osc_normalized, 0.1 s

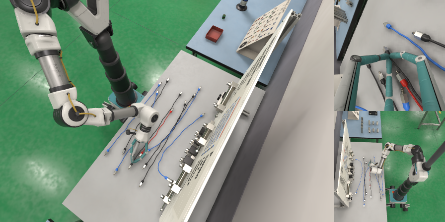R 497 -393 21, 15 -78 -61, -12 60 -79, 1, tips 0 -6 198, 7 3 199, -6 3 198. Base. Camera 709 -396 1038, -22 33 -92, 81 59 2

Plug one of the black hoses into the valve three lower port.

[0.000, 0.000, 0.016, 0.000, 0.000, 0.000, 1.00, 0.000, 0.007, 0.000, -0.013, -0.006, 0.000, 0.006, -0.006, 0.000, 0.000, 0.000, 0.000]
